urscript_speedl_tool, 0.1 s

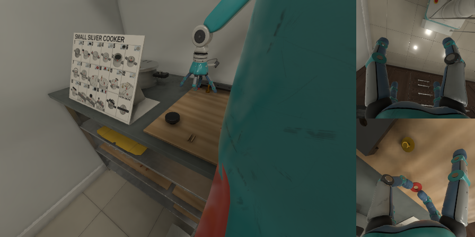R 93 244 549, 0 100 0, -42 0 -91, 17, tips 0 -16 111, 88 0 115, 0 15 111, -85 0 117. L -344 132 -231, 0 100 0, 87 0 50, 126, tips 0 73 123, 73 0 123, 0 -73 123, -73 0 123. Base. Head -60 38. Camera 289, 0 62 79, 100 0 0

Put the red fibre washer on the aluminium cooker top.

speedl(in_tool([-0.005, -0.004, -0.040, 0.00, 0.00, 0.17]), a=5) # right
rq_move(249) # right
set_thumb([0.000, 0.000, 0.000]) # right
set_index([0.000, 0.000, 0.000]) # right
set_middle([0.000, 0.000, 0.000]) # right
set_ring([0.000, 0.000, 0.000]) # right
speedl(in_tool([0.000, 0.000, 0.000, 0.00, 0.00, 0.00]), a=5) # left
rq_move(0) # left
set_thumb([0.000, 0.000, 0.000]) # left
set_index([0.000, 0.000, 0.000]) # left
set_middle([0.000, 0.000, 0.000]) # left
set_ring([0.000, 0.000, 0.000]) # left
set_base([0.000, 0.000, 0.00])
set_head([0.00, 0.00])
